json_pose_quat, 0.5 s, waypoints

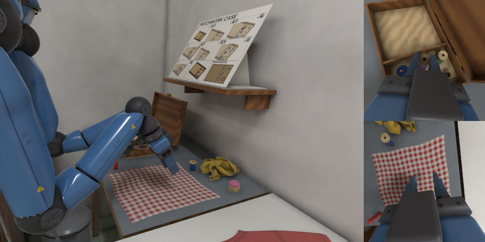R 489 -85 99, 50 0 -87, 0 -100 0, 44. L 539 339 71, 38 67 -64, 87 -49 0, 28. Base. Camera 185 -682 420, 47 85 -24, 88 -47 6
{"right": {"position": [0.489, -0.085, 0.099], "rotation": [0.001, -0.967, 0.000, -0.257], "gripper": 0.044}, "left": {"position": [0.539, 0.339, 0.071], "rotation": [0.213, -0.784, -0.456, -0.364], "gripper": 0.028}, "base": [0.000, 0.000, 0.000]}

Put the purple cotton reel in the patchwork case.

{"left": {"position": [0.539, 0.339, 0.059], "gripper": 0.000}}
